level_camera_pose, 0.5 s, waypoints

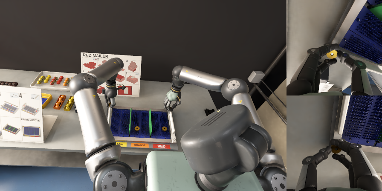R 268 763 717, -1 100 -8, -97 -2 -23, 21, tips 0 -15 143, 23 -1 141, 0 24 148, -23 0 141. L -128 764 707, -1 100 -9, 41 -8 -91, 22, tips 0 14 143, 23 2 140, 0 -25 148, -23 2 140. Base. Camera 806, 7 68 73, 99 -11 0
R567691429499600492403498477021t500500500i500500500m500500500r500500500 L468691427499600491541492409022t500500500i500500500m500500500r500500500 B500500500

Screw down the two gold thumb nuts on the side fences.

R567691429500600492401499489006t500519491i500502501m500471490r500502502 L468691427500600490527491404007t500481491i500497501m500528490r500496501
